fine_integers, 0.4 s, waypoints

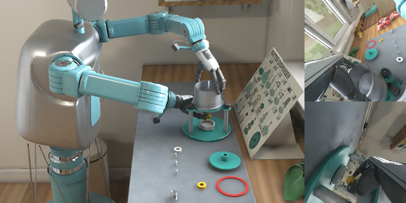R 583 -61 76, 83 -41 -37, 45 89 2, 15, tips 15 26 125, 15 67 126, 6 45 63. L 591 -66 198, 1 1 -100, -63 77 0, 96, tips 16 10 123, 20 -104 124, 4 -99 125. Base. Camera 449 -1522 865, -4 89 -45, 100 3 -3
58327,-6126,7630,4698,19071,-2895,1495,1495,2620,12489,1518,6687,12581,613,4542,6260,59057,-6592,19775,-10509,29498,66,9600,1628,1045,12264,2001,-10448,12448,374,-9933,12519,0,0,0

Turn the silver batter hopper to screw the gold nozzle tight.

58430,-6223,7638,4912,19117,-2798,10,1686,3988,12180,1640,5461,12222,621,4474,6252,58923,-6589,19512,-204,31381,14,8236,1431,519,12374,2107,-10118,12527,411,-9639,12557,62,3,1
